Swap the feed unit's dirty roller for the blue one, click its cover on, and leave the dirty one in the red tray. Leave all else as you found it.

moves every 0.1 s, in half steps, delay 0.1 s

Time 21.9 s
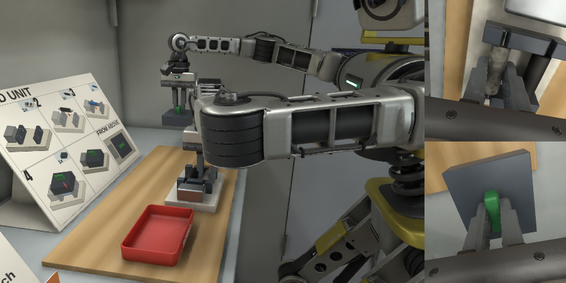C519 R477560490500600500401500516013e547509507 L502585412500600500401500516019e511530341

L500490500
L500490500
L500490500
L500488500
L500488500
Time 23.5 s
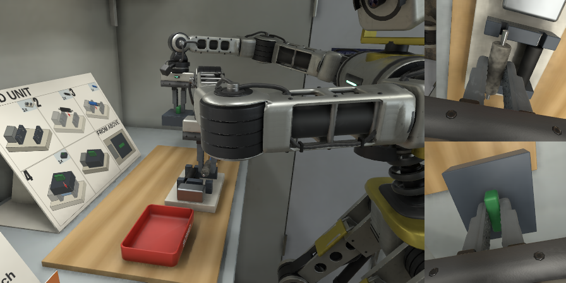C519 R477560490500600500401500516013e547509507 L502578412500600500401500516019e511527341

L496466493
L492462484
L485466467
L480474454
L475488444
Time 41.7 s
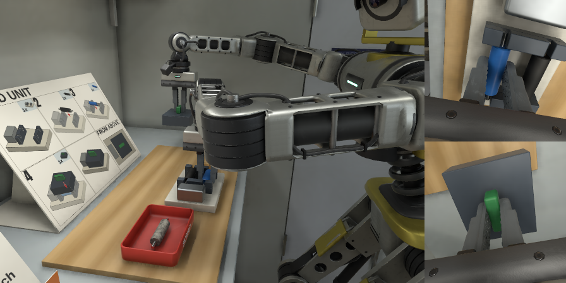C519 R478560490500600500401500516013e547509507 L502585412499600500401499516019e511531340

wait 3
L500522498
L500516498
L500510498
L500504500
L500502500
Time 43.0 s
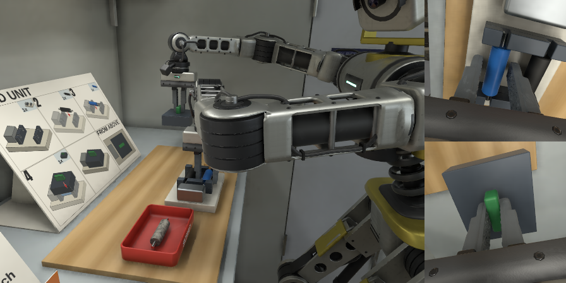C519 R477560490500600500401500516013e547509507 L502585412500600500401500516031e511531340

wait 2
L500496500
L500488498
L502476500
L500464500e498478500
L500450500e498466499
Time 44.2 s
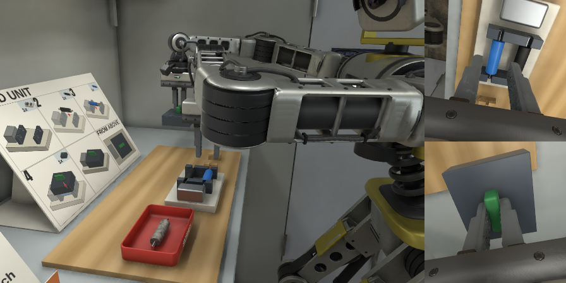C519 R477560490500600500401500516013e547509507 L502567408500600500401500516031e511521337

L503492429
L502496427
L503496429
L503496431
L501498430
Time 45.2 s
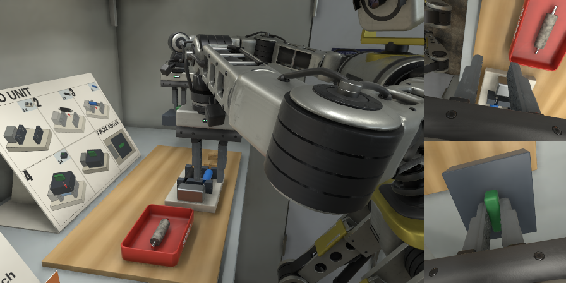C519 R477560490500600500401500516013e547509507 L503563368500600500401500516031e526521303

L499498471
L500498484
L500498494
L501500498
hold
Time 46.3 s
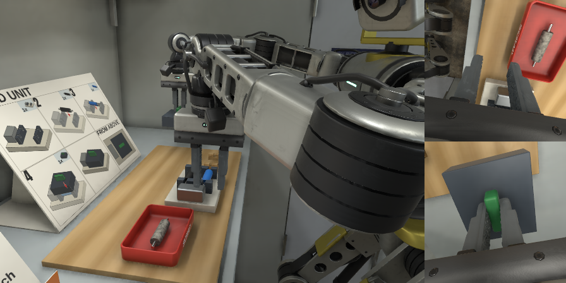C519 R478561486500600500401500516013e547509507 L503562363500600500401500516031e531521297

R517498436
R518498425
R519498421
R520498418
R519500419
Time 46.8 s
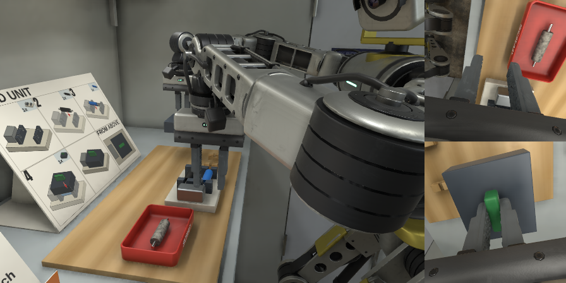C519 R482560468500600500401500516013e545508504 L503562363500600500401500516031e531521297

R519500419
R519500419
R520498418
R520498418
R520498418e478486456
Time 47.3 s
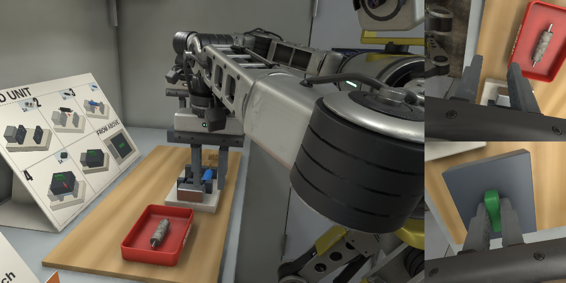C519 R488560446500600500401500516013e540506496 L503562363500600500401500516031e531521297

R520498418
R520498418 L500500500
R519500421
R517504428
R514510434
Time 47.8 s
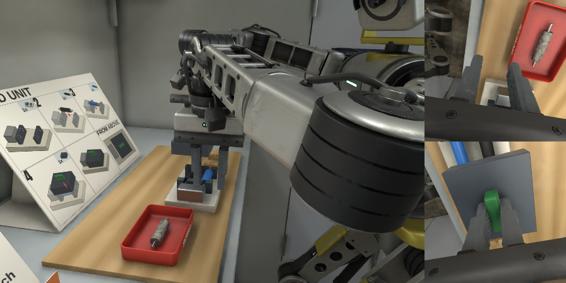C519 R494560424500600500401500516013e534504483 L503562363500600500401500516031e531521297

R511520454
R508528475
R504526491
R501518498
hold
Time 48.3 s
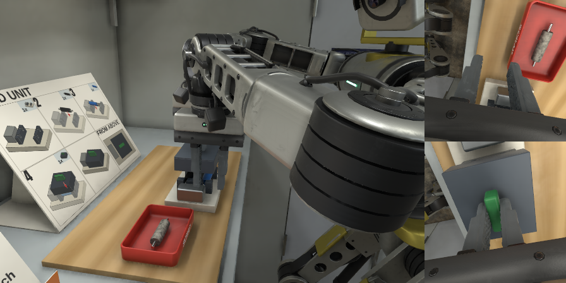C519 R496565413500600500401500516013e532506476 L503562363500600500401500516031e531521297

R500502500
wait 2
R500502500
R500506500
R498512500
R498516500
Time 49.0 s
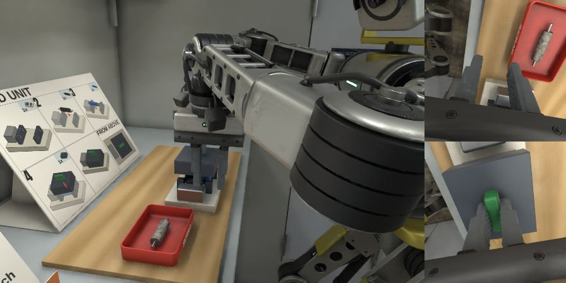C519 R496567413500600500401500516013e531507476 L503562363500600500401500516031e531521297

R500516500
R500516500
R500516502
R500516500
R500512500
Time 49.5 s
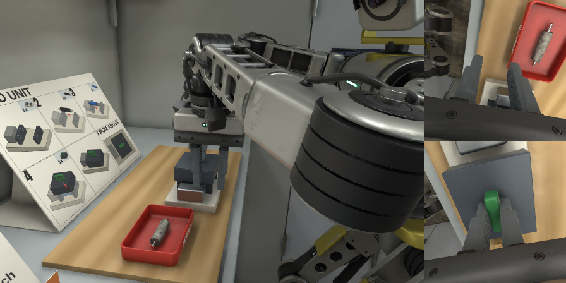C519 R496571413500600500401500516013e531509476 L503562363500600500401500516031e531521297

R498508500
hold
hold
hold
R500502500
R500504500
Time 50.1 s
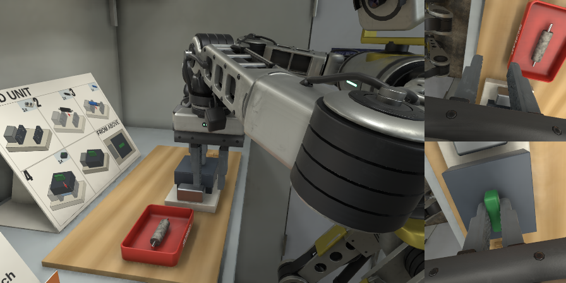C519 R496573413500600500401500516013e531510476 L503562363500600500401500516031e531521297

R500506500
R500508500
R500510500
R500510500
R500512500
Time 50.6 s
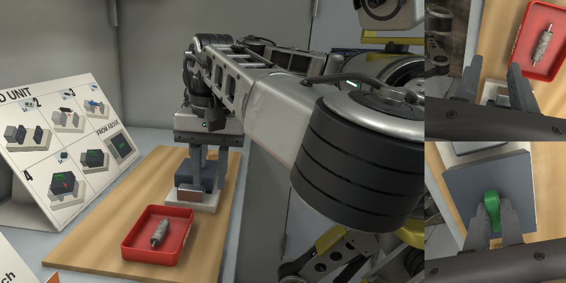C519 R496576413500600500401500516013e531511476 L503562363500600500401500516031e531521297

R500512500
R500512500
R500510500
R500512500
R500516500
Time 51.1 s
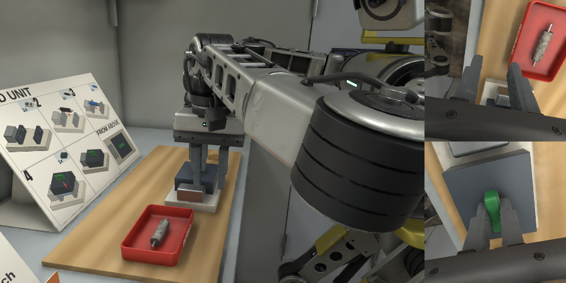C519 R496578413500600500401500516013e531513476 L503562363500600500401500516031e531521297

R500520500
R500524502
R500524500
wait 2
R500520500
R500514500
R498508500
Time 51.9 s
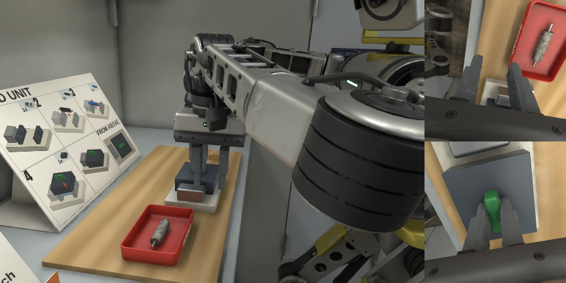C519 R497578413499600500401500516013e530513476 L504562363500600500401500516031e531521297

R498502500
R498500500
R498496500
R498494500
hold
hold
R498496500
R498498500502500500532
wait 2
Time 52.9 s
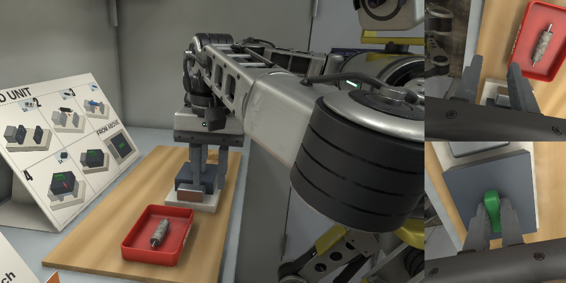C519 R496578413500600500401500516017e530513476 L503562363500600500401500516031e531521297

R502500500500500500500
hold
hold
hold
R500494500
R500486500
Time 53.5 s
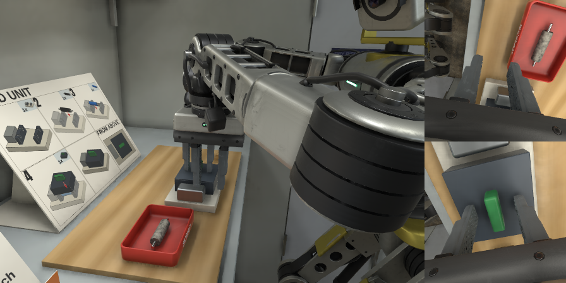C519 R496578413500600500401500516045e530513476 L503562363500600500401500516031e531521297

R500474500
R500462500500500500540 L500500500500500500540
R501450504500500500540 L500500500500500500540
R504442509500500500540 L500500500500500500540
R514444521500500500525 L500500500500500500540
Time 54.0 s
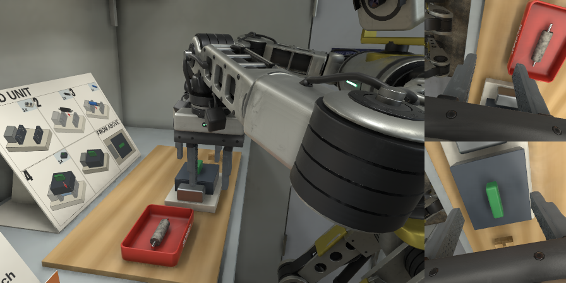C519 R497570413500600500401500516085e531509476 L503562363500600500401500516060e531521297

R521454532e519468534 L500500500500500500539
R525464543
R529472548
R529476550
R529478550
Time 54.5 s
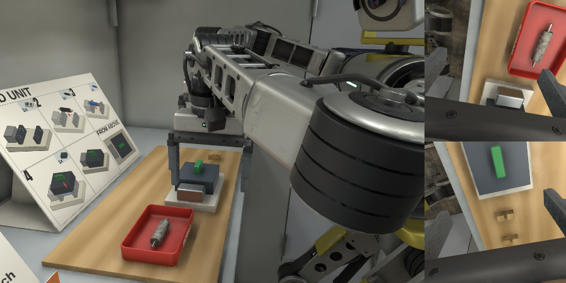C519 R502558423499600500401499516110e537501486 L503562363500600500401500516110e531521297

R529478550
R531480548
R525482543
R520484536
R515490525
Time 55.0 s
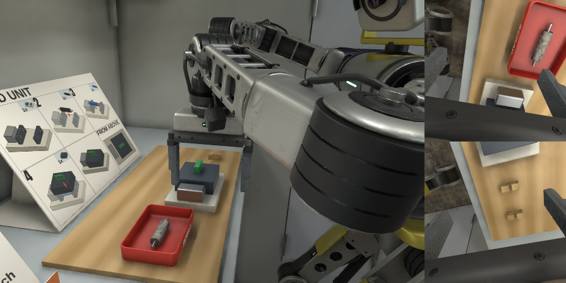C519 R509552435499600500401499516110e544500500 L503562363500600500401500516110e531521297

R508494515
R504496507
R500500502
hold
hold
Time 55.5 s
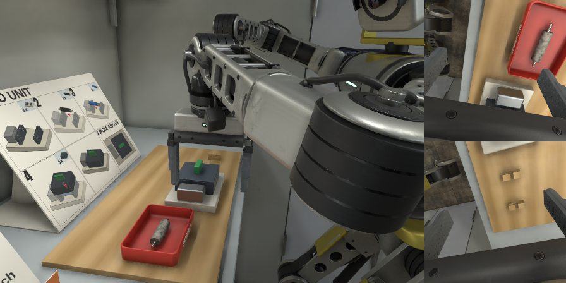C519 R512550440500600500401500516110e547499503 L503562363500600500401500516110e531521297

R500500500
hold
hold
hold
hold
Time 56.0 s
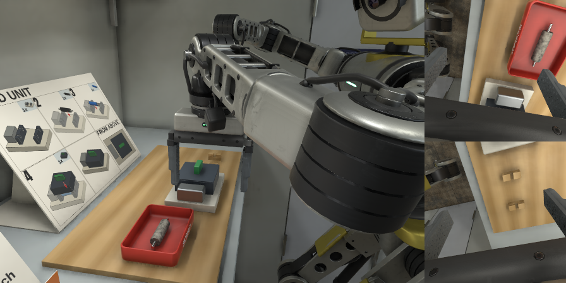C519 R512550440500600500401500516110e547499503 L503562363500600500401500516110e531521297

hold
hold
hold
hold
hold
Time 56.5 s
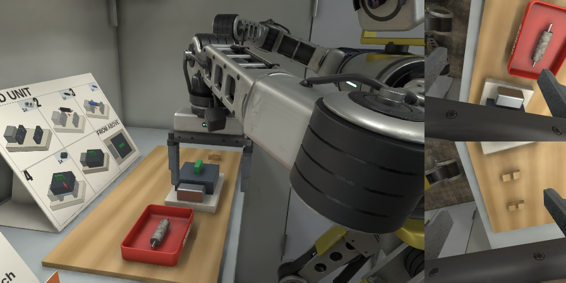C519 R512550440500600500401500516110e547499503 L503562363500600500401500516110e531521297

done
